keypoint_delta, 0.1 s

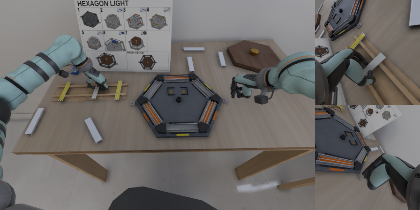R 258 405 329, 0 100 0, -40 0 92, 0, tips 18 37 67, 15 40 104, 5 37 62. L -285 483 441, -36 93 0, -93 -36 1, 12, tips 14 -22 90, 14 -57 92, 5 -36 63. Base. Head 12 46. Camera 494, -2 81 59, 100 3 0

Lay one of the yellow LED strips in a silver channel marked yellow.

R500500500500500500500500500t501501500i500500500m500499500 L500503500495498500504501500t500501500i500500500m500500500 B500500500
